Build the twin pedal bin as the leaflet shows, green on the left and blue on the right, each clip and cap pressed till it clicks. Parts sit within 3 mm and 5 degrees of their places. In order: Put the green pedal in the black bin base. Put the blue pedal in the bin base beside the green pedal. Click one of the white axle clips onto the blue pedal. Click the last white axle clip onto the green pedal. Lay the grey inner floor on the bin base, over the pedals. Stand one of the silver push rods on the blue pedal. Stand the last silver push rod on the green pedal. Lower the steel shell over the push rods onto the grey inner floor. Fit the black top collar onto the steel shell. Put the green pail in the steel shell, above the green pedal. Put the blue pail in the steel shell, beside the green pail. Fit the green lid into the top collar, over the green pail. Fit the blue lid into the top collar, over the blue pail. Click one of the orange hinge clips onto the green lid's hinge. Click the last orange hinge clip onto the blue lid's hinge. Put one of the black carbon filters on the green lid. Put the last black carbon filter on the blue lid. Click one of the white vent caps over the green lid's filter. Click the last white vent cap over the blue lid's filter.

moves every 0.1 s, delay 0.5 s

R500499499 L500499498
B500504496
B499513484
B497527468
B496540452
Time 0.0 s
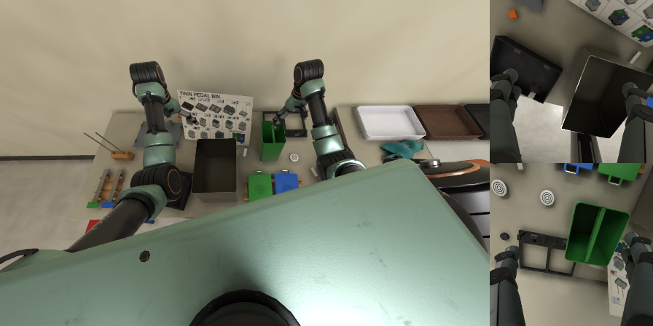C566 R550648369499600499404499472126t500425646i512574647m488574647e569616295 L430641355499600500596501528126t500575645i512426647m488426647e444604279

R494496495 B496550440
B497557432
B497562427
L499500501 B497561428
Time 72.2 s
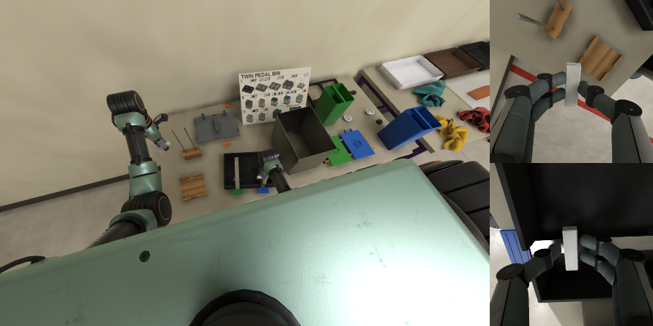C566 R524711324499600501494499600029t500476646i512522646m488522646e547628251 L414651337500600501572501431011t500515645i512487646m488487646e434616264

R501479499
R502465500
R502457501501500500500
R503453506503499500500
R504452511504498501500
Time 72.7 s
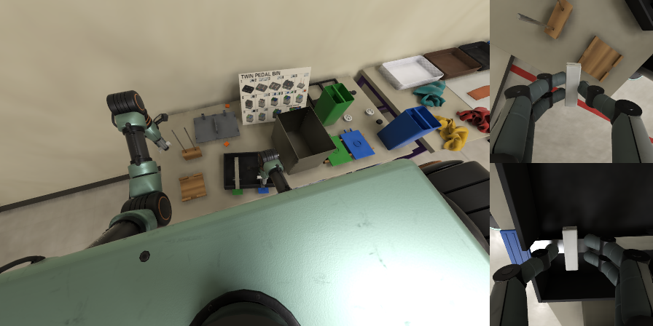C566 R524711324499600501494499600031t500475646i512524647m488524646e547628251 L414651337500600501572501431011t500515645i512487646m488487646e434616264

R505451519506496501500
R507454524508496501500
R508455525508495502500
R509455524509495502500
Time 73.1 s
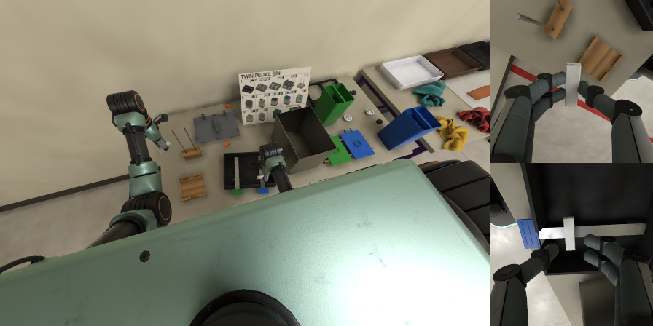C566 R525694325499600503494497600032t500475646i512524647m488524646e546628247 L414651337500600501572501431011t500515645i512487646m488487646e434616264

R510456524509495502500
R512459523510496502500
R514458526511496502500
R516460526511497502500
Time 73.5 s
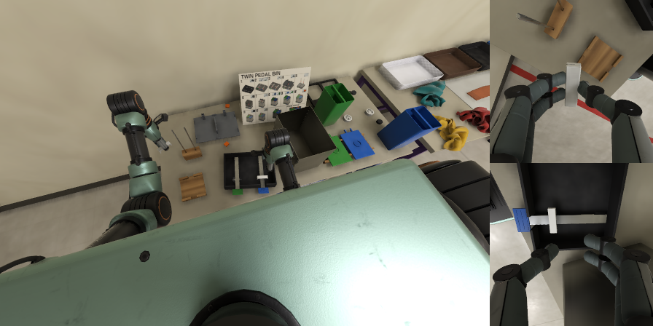C566 R527677333497599512489488599032t500475646i512524647m488524646e547628249 L414651337500600501572501431011t500515645i512487646m488487646e434616264

R518462528511497502500
R520463529512497502500
R521464529513497502500
R522464528513497502500
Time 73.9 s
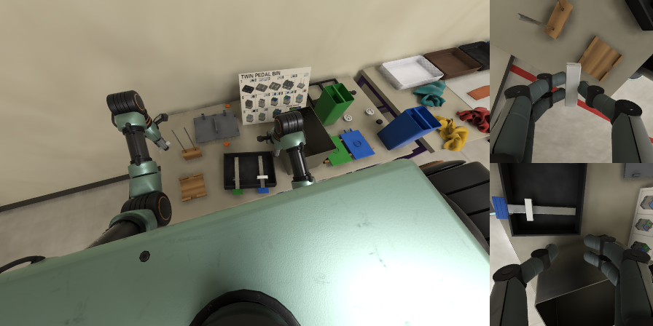C566 R532659344493596525483474595032t500475646i512524647m488524646e554629256 L414651337500600501572501431011t500515645i512487646m488487646e434616264

R520468523512497502500
R516473518510498502500
R511480512507498502500
R507486508505499501500
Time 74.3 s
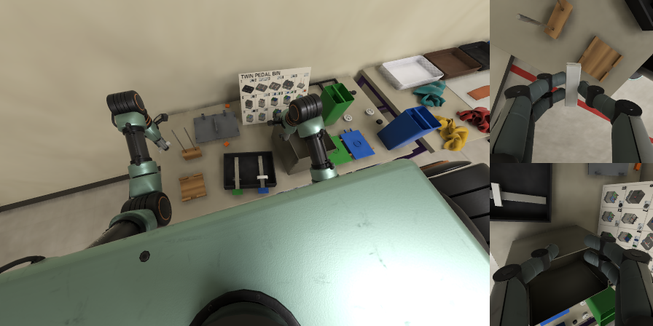C566 R540641358488590543479456587032t500475646i512524647m488524646e575625268 L414651337500600501572501431011t500515645i512487646m488487646e434616263

R504493504
R501497500
hold
hold
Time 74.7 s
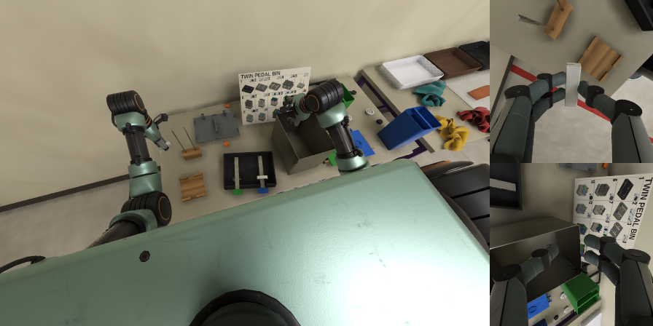C566 R546631366485583553478445580032t500475646i512524647m488524646e589619273 L414651337500600501572501431011t500515645i512487646m488487646e434616263

hold
hold
B501498499
B504491498
B508481496
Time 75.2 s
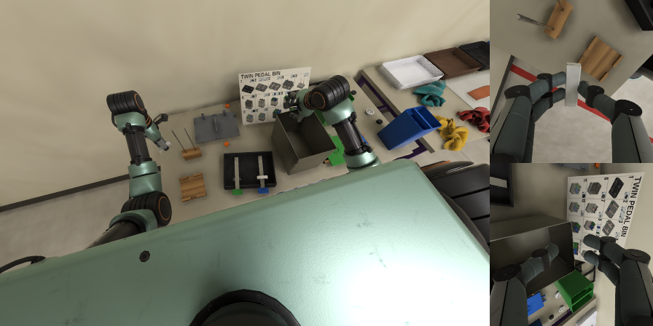C566 R548628368484581556478442578032t500475646i512524647m488524646e595615275 L414651337500600501572501431011t500515645i512487646m488487646e434616263

B511471493
B515462490
B518454489
B522446487
B523442486
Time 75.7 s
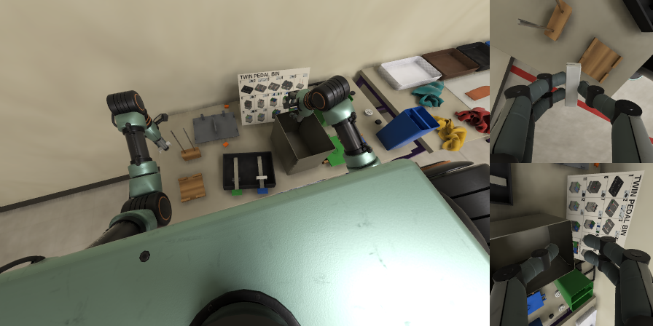C566 R548628368485581556478442578032t500475646i512524647m488524646e595615276 L415651337500600501572501431011t500515645i512487646m488487646e435616264

B525437484
B526435484
B526435484
B525435484
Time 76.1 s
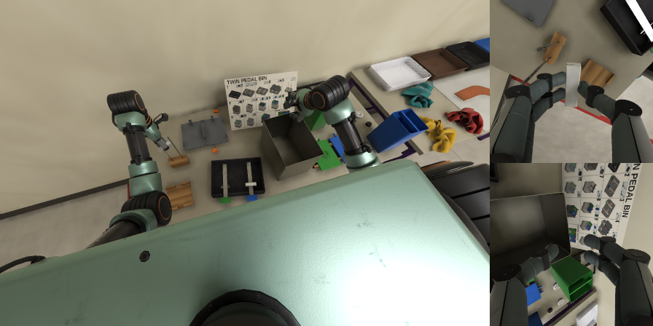C566 R548628368484581556478442578032t500475646i512524647m488524646e595615275 L415651337500600501572501431011t500515645i512487646m488487646e434616264

B524437484
B523440485
B521448487
B518455489
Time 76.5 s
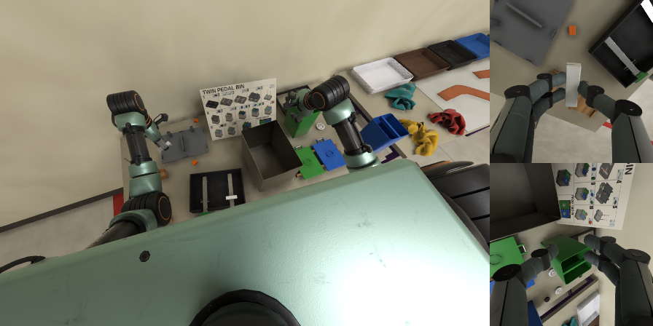C566 R548628368484581556478442578032t500475646i512524647m488524646e592615273 L414651337500600501572501431011t500515645i512487646m488487646e431616261

B515462491
B512471493
B508480495
B504491497
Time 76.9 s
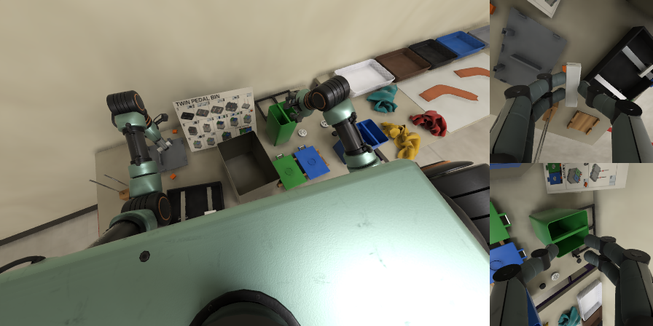C566 R547629368484581556478442578032t500475646i512524647m488524646e591615273 L414651337499600501572501431011t500515645i512487646m488487646e430616260

hold
hold
hold
hold
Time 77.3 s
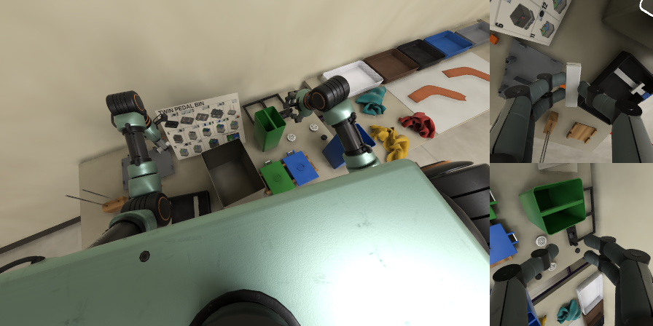C566 R547629367484581556478442578032t500475646i512524647m488524646e593615274 L414651336499600501572501431011t500515645i512487646m488487646e432616262

hold
hold
hold
hold
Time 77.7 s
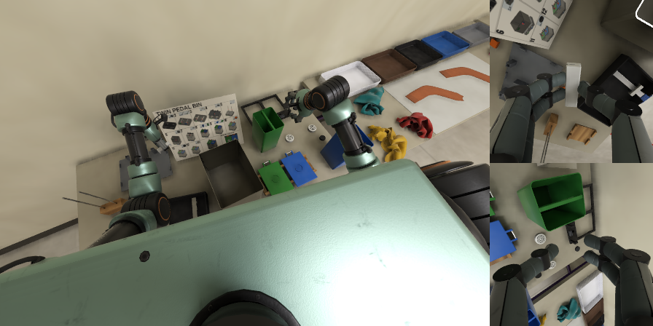C566 R548628368484581556478442578032t500475646i512524647m488524646e595615275 L414651337500600501572501431011t500515645i512487646m488487646e434617264

hold
hold
L499502493500501500500
L498506485500503500500
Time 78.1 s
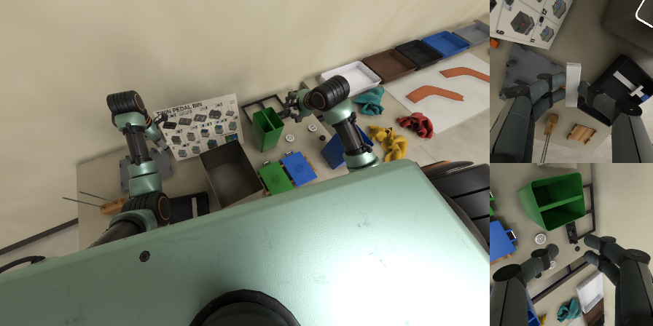C566 R548629368484581556478442578032t500475646i512524647m488524646e594615275 L414651337500600501572501431011t500515645i512487646m488487646e434616263

L497510474500505500500
L495513465500506500500
L494515460500507500500
L493516458500508500500
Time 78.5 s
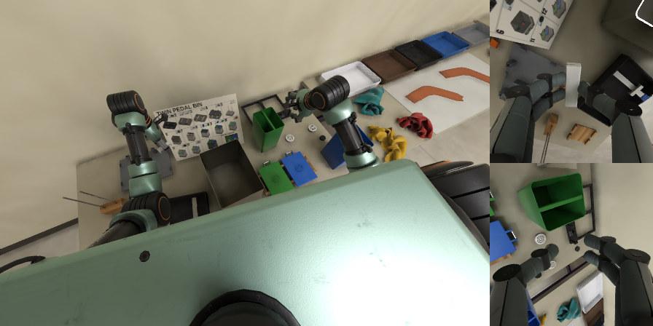C566 R548628368484581556478442578032t500475646i512524647m488524646e595615275 L414651336500600501572501431011t500515645i512487646m488487646e434617263

L494516458500508500500
L495517456499508500500
L495516458499508500500
L495516458500508499500
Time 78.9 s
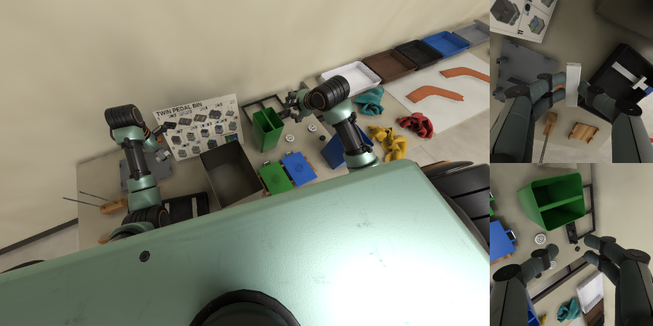C566 R548628368484581556478442578032t500475646i512524647m488524646e595615275 L413655326500600501567501426011t500515645i512487646m488487646e433621255

L494516458500508499500
L494517458500508500500
L495518459500508500500
L496518460500508500500
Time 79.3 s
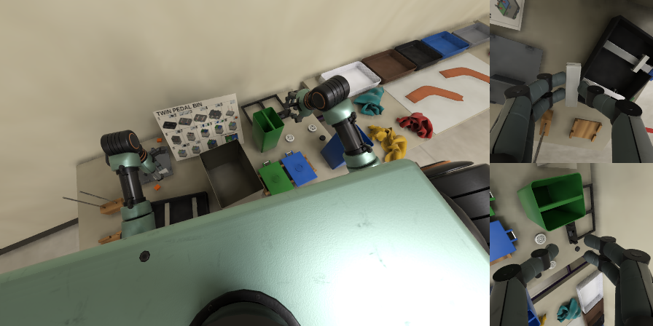C566 R548628368484581556478442578032t500475646i512524647m488524646e595615275 L410663306499600501557501418011t500515645i512487646m488487646e429627232

L496519460499508500500
L496520461500508499500
L496524463500508499500
L497527466500508500500
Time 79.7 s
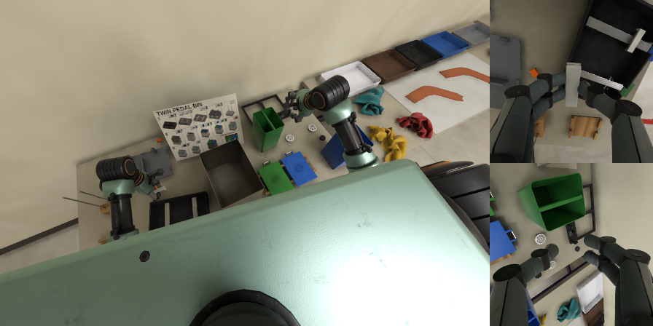C566 R548628368484581556478442578032t500475646i512524647m488524646e595615276 L408671289500600501547501411011t500515645i512487646m488487646e423626212

L497530467500508500500
L497531468500509500500
L497533472500508500500
L499535476500506500500
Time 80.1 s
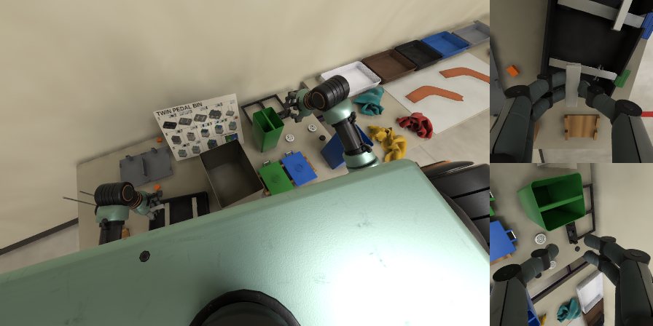C566 R548628368484581556478442578032t500475646i512524647m488524646e595615276 L407680274500600501536500407011t500515645i512487646m488487646e416620195

L500533484500504500500
L500527492t500480491m500519491
L500520497
L500514498
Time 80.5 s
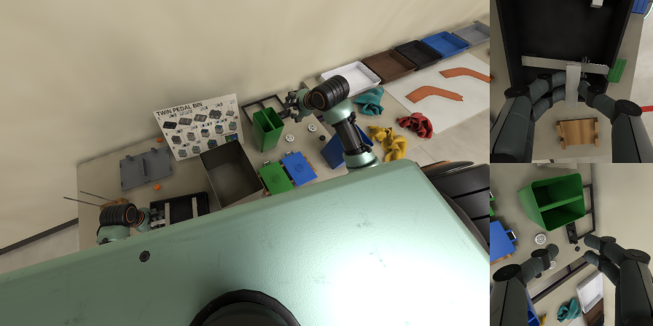C566 R548628368484581556478442578032t500475646i512524647m488524646e594616276 L405693261501600500524500403011t500515645i512487646m488487646e416615185

L500507499
hold
hold
hold
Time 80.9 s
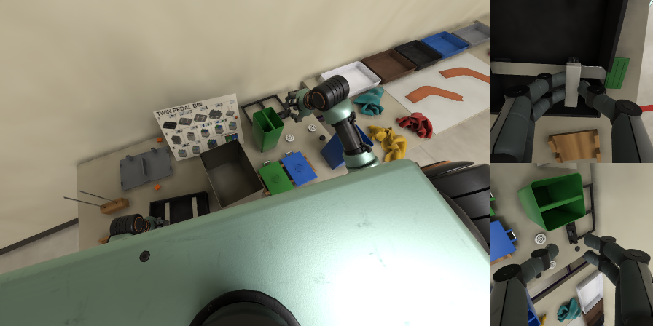C566 R548628369484581556478442578032t500475646i512524647m488524646e594616276 L405704257501600500521500402011t500515645i512488646m488487646e419616184

hold
L500500499
L501501499501500501500
L502502498
L502502498
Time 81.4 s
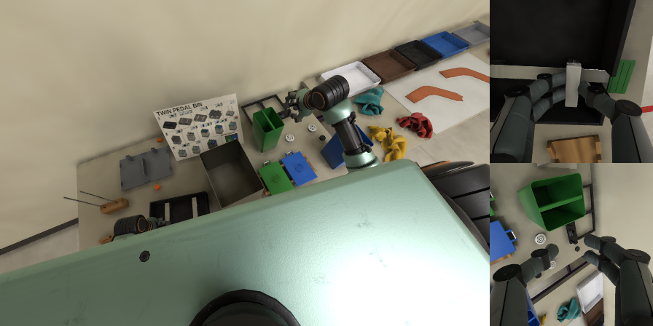C566 R548628368484581556478442578032t500475646i512524647m488524646e594616276 L405707257501600500521500402011t500516645i512488646m488488646e421618185

L502502498
L501503499
L501504499
L501504500
L501503500
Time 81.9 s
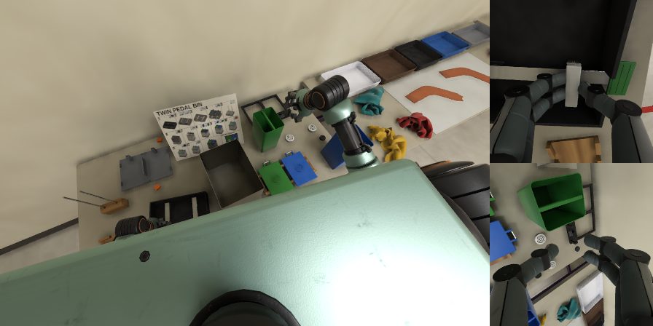C566 R548628368484581556478442578032t500475646i512524647m488524646e594616276 L406708256500600501521501402011t500516645i512488646m488488646e422618185

L500503499
L500503499
L500504499
L500503499
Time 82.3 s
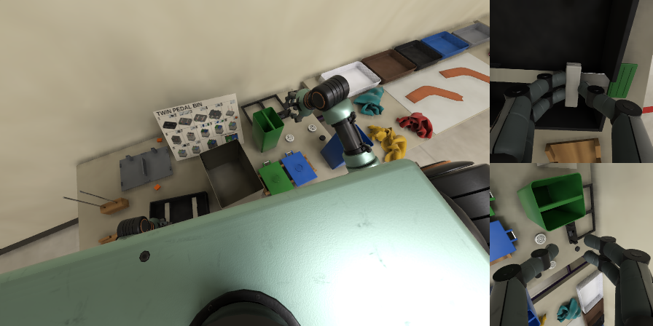C566 R548628368484581556478442578032t500475646i512524647m488524646e594616276 L406710256500600501521501402011t500516645i512488646m488488646e423618186

L500503498
L500503498
hold
L500499499t500479490m500518492
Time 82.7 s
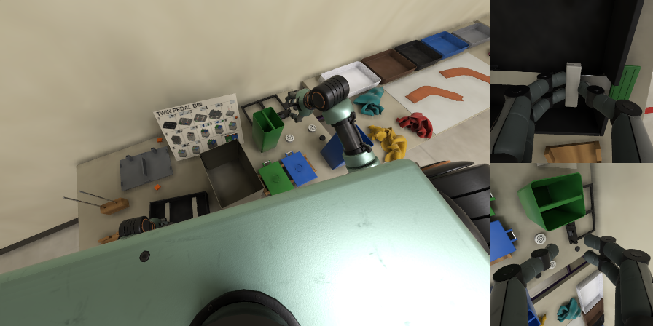C566 R548628368484581556478442578032t500475646i512524647m488524646e594616276 L406711256500600501521501402011t500516645i512488646m488488646e424619186

hold
hold
hold
hold
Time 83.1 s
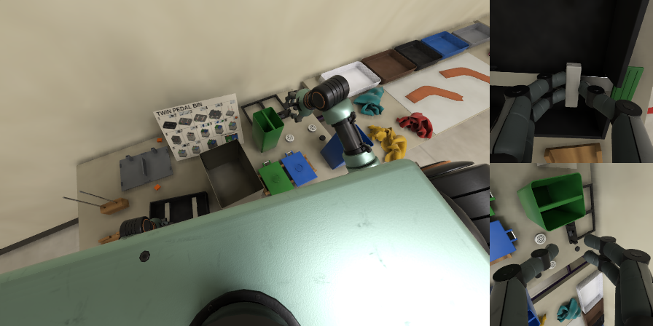C566 R548628368484581556478442578032t500475646i512524647m488524646e594616276 L406712256500600501521501402011t500516645i512488646m488488646e424619187

hold
L501500498
L501501499
hold
L501502499
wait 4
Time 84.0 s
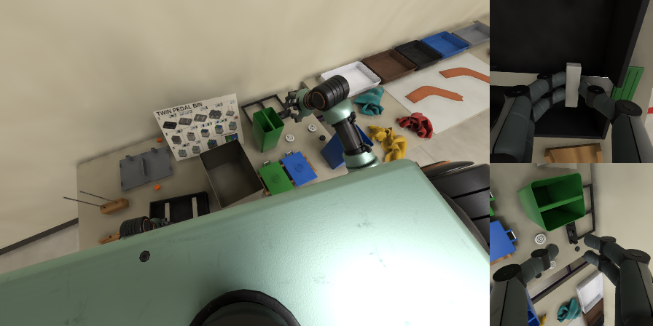C566 R548628369484581556478442578032t500475646i512524647m488524646e594616276 L406712257500600501521501402011t500516645i512488646m488488646e424619187

hold
hold
hold
hold
L501500499
hold
L501499499
hold
L501498499
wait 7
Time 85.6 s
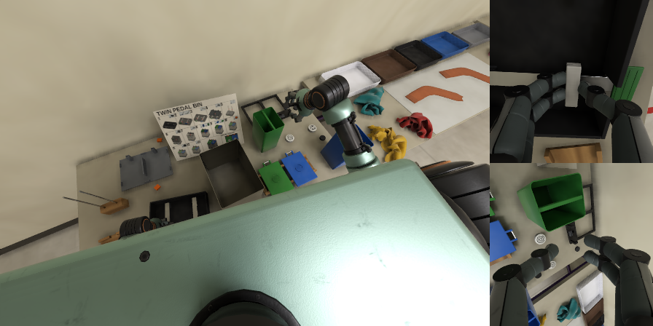C566 R548628368484581556478442578032t500475646i512524647m488524646e595616276 L406712256500600501521501402011t500516645i512488646m488488646e425619186

Lt500489496i500509497m500509497
Lt500501500i500501500m500501500
Lt500501500i500499500m500499500
Lt500502500i500498500m500497500
Lt500503499i500497499m500497499
Lt500508500i500491500m500491500
Lt500506500m500492500
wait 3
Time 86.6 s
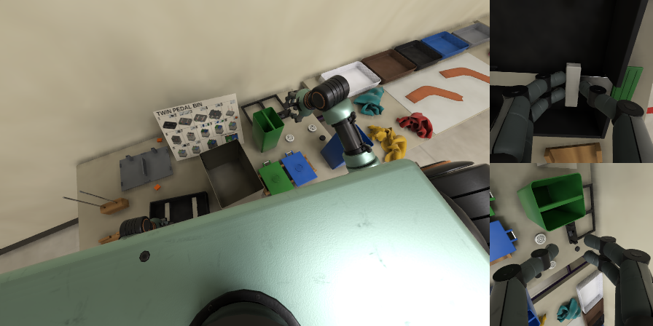C566 R548628368484581556478442578032t500475646i512524647m488524646e595616276 L406712256500600501521501402016t500518645i512485647m488485647e424619187

hold
hold
L500491498t500503500i500497500m500497500
L499481498
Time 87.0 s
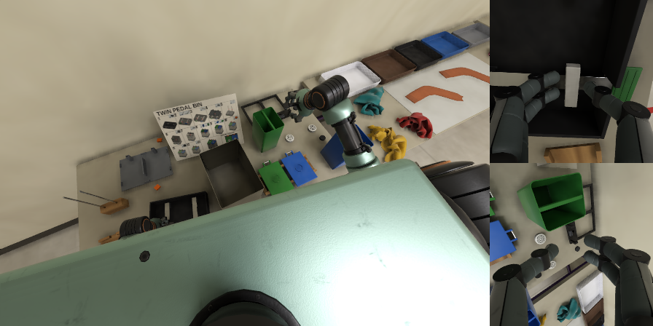C566 R548628368484581556478442578032t500475646i512524647m488524646e594616276 L406712256500600501521501402031t500525645i512477647m488477646e424619187

L497468500500499500500
L496460503501497500500
L490462511502492499500
L485470520502486499500
L482479526503482499500
L482488527503481499500
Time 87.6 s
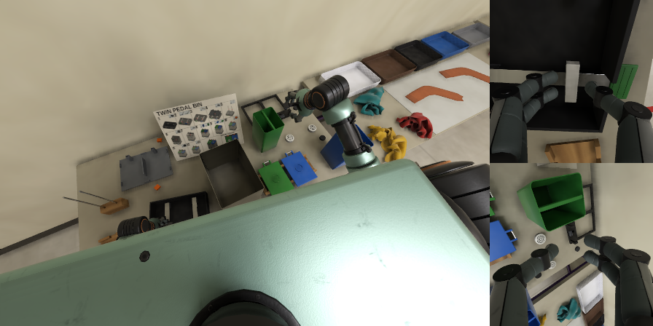C566 R548628368484581556478442578032t500475646i512524647m488524646e594616276 L406708256500600501521501402035t500527645i512475647m488475647e423618185

L481492527503482499500
L481493527503482499500
L482493526503482499500
L482493526504481499500
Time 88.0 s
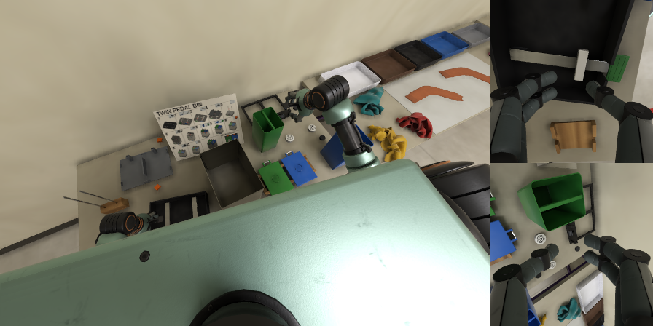C566 R548628369484581556478442578032t500475646i512524647m488524646e594616276 L401692263500600504535503406037t500528645i512474647m488474647e410613186

L482493527504481499500
L482493527503481499500
L482493526503482499500
L482493526503482499500
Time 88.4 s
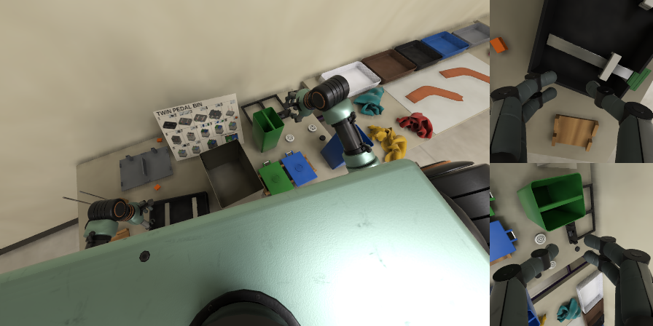C566 R548628368484581556478442578032t500475646i512524647m488524646e595616276 L394689273500600507556506417037t500528645i512474647m488474647e406615192

L482493525504482500500
L482493524504482500500
L482493525503482499500
L482493527503482499500
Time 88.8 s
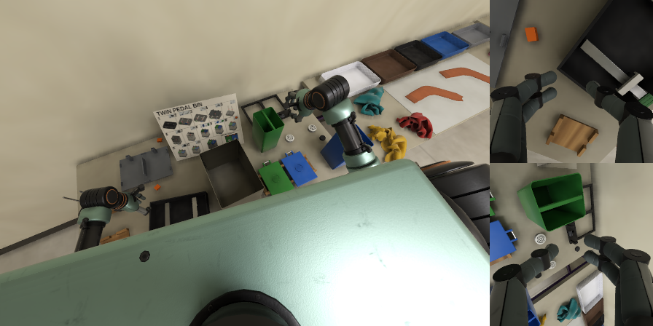C566 R548628368484581556478442578032t500475646i512524647m488524646e595615276 L386687286499599512578508438037t500528645i512474647m488474647e403617203

L482494529504482499500
L483495529504482499500
L482496531505482499500
L483496532505482499500
